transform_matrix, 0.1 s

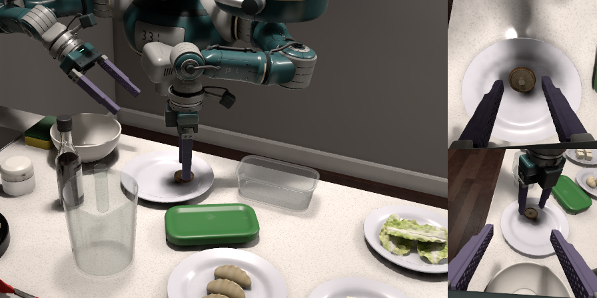R 330 13 148, 0 82 -57, 100 0 0, 80. L 357 163 42, 0 0 -100, 88 47 0, 53. Camera 1274 528 673, -82 -25 -51, -33 94 6
right matrix: -0.005 1.000 0.000 0.330 0.575 0.003 0.818 0.013 0.818 0.004 -0.575 0.148; gripper: 0.080
left matrix: -0.473 0.881 -0.003 0.357 0.881 0.473 0.004 0.163 0.005 -0.001 -1.000 0.042; gripper: 0.053

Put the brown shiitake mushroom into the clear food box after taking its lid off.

left matrix: -0.473 0.881 -0.002 0.358 0.881 0.473 0.004 0.161 0.004 0.000 -1.000 0.036
